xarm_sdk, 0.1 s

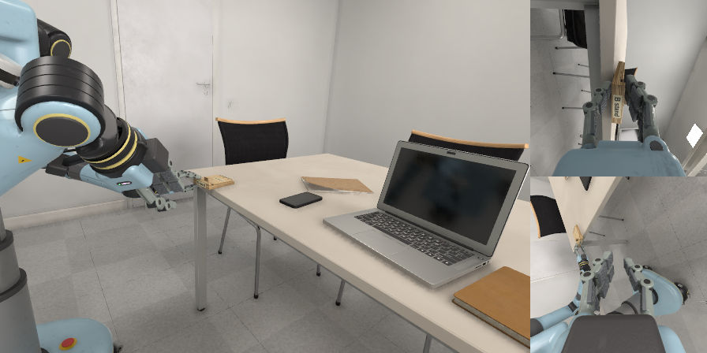R 547 -95 170, 9 74 -67, 22 -67 -71, 18. L 374 480 13, 59 80 -10, 6 9 99, 22. Camera 757 -522 341, -11 96 -27, 99 13 5
right.set_servo_cartesian([547.4, -94.7, 169.9, -133.0, -12.7, 4.7])
right.set_gripper_position(151)
left.set_servo_cartesian([374.5, 479.9, 12.5, 96.0, 0.4, 143.7])
left.set_gripper_position(184)

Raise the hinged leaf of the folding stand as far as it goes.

right.set_servo_cartesian([547.7, -94.8, 169.8, -133.0, -12.7, 4.7])
left.set_servo_cartesian([374.4, 479.8, 12.7, 96.0, 0.4, 143.7])
left.set_gripper_position(0)
